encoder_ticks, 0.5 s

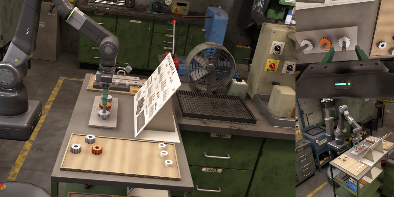R joints 2 25 95 0 60 -3, 484 -82 118, 1 0 -100, 1 -100 0, 69. Torso joints 480. Base. Camera 540 -1416 737, 9 91 -41, 99 -3 13
2074,2336,3127,2047,2725,2017,69,480,0,0,2048

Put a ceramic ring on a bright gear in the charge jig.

2094,2318,3064,2047,2808,1996,69,480,0,0,2048
